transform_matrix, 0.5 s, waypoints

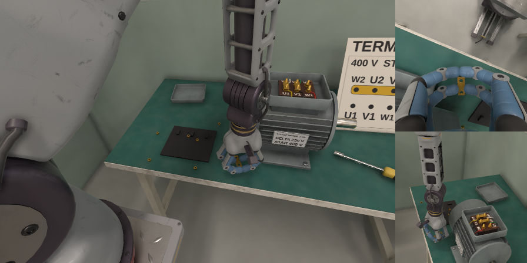R 607 -202 42, 0 0 -100, -41 91 0, 0, tips 18 -8 130, 18 5 130, -18 12 130, -18 -12 130. Base. Camera 225 -214 535, 70 23 -68, 25 -96 -7
matrix: -0.912 -0.410 -0.002 0.607 -0.410 0.912 -0.003 -0.202 0.003 -0.002 -1.000 0.042; gripper: 0.000; thumb: 0.018 -0.008 0.130; index: 0.018 0.005 0.130; middle: -0.018 0.012 0.130; ring: -0.018 -0.012 0.130
base: 0.000 0.000 0.000

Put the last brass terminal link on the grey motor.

matrix: -0.981 -0.192 -0.002 0.617 -0.192 0.981 0.001 -0.215 0.002 0.002 -1.000 0.239; thumb: 0.018 -0.006 0.129; index: 0.018 0.002 0.129; middle: -0.018 0.008 0.128; ring: -0.018 -0.009 0.128
